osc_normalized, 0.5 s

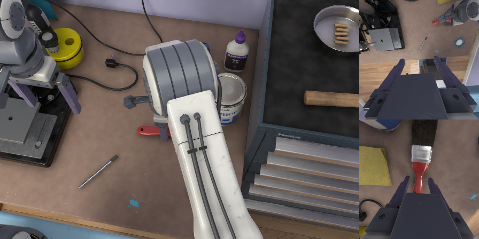R 695 29 32, 0 0 -100, -100 -10 0, 50. L 572 210 332, 0 0 -100, 0 -100 0, 80. Camera 294 -100 924, 44 10 -89, 19 -98 -1

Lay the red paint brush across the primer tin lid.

[0.005, 0.001, -0.055, 0.000, 0.000, 0.000, -0.25, 0.000, 0.000, 0.000, 0.000, 0.000, 0.000, -1.00]
